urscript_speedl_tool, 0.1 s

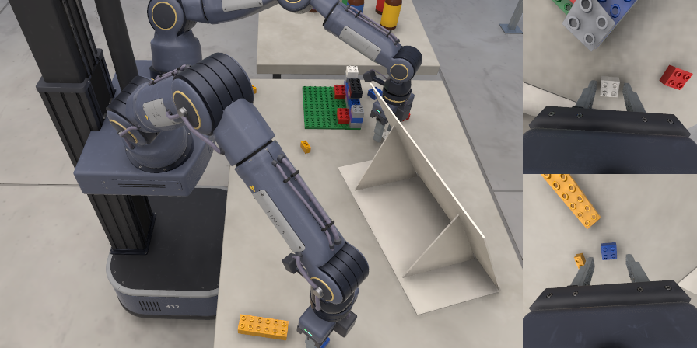R 110 793 318, 0 100 0, 65 0 76, 56. L 338 829 892, 0 100 0, 79 0 62, 47. Base. Camera 851, 0 75 67, 100 0 0

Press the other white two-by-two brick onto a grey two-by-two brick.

speedl(in_tool([0.000, 0.000, 0.000, 0.00, 0.00, 0.00]), a=5) # right
rq_move(124) # right
speedl(in_tool([0.001, -0.004, 0.002, 0.00, 0.00, 0.00]), a=5) # left
rq_move(145) # left
set_base([0.000, 0.000, 0.00])
